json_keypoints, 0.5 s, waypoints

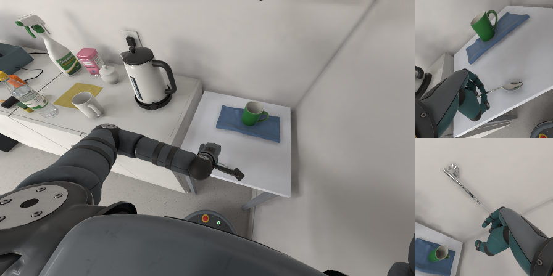R 539 21 507, 28 -24 -93, 94 -12 31, 22, tips 15 21 124, 15 72 125, 7 43 74, -10 41 66, -22 39 59. L 347 58 30, 0 0 -100, -100 0 0, 0, tips 18 -38 105, 19 -54 108, 7 -43 67, -10 -41 60, -22 -40 54. Camera 120 20 593, 50 14 -86, 27 -96 0
{"right": {"points": [506.3, 49.5, 618.9, 519.6, 23.2, 500.7, 559.1, 18.3, 513.6], "thumb": [15.2, 20.9, 124.0], "index": [15.3, 72.3, 125.3], "middle": [6.5, 43.2, 74.1], "ring": [-10.0, 40.5, 66.1], "little": [-21.7, 39.4, 59.1]}, "left": {"points": [346.4, 57.5, 150.4, 336.5, 57.6, 30.4, 356.5, 57.6, 30.4], "thumb": [17.8, -38.3, 105.2], "index": [19.3, -53.6, 107.5], "middle": [6.5, -43.5, 67.1], "ring": [-10.4, -41.4, 59.8], "little": [-21.7, -40.2, 54.1]}}

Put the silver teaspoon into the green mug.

{"right": {"points": [506.9, 49.1, 618.6, 520.1, 22.7, 500.4, 559.7, 17.9, 513.4], "thumb": [14.6, 20.6, 124.6], "index": [15.2, 72.1, 125.3], "middle": [6.5, 43.2, 74.3], "ring": [-10.0, 40.6, 66.2], "little": [-21.4, 39.4, 59.1]}, "left": {"points": [391.3, 17.2, 197.9, 386.1, 38.7, 79.5, 405.9, 36.2, 79.9], "thumb": [17.7, -39.4, 104.5], "index": [19.2, -49.6, 105.5], "middle": [6.5, -43.5, 67.5], "ring": [-10.5, -41.7, 59.5], "little": [-21.2, -40.2, 54.1]}}
